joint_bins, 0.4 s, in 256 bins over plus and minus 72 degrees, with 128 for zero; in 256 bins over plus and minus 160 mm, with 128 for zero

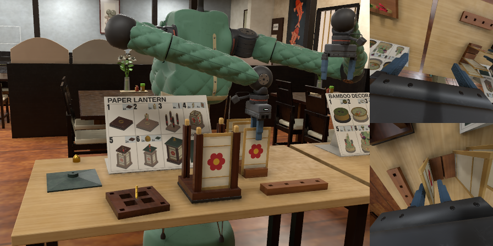R joints 94 27 -108 107 -92 73 -9, 704 8 154, 0 0 -100, -100 2 0, 30. L joints 64 56 -46 115 85 -115 52, 688 346 366, 0 0 -100, 0 -100 0, 110. Torso joints 698. Base. Camera 1858 -632 473, -93 30 -21, 30 95 3

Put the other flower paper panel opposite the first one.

128 128 128 128 128 128 128 0 128 128 128 128 128 128 128 255 128 128 128 128
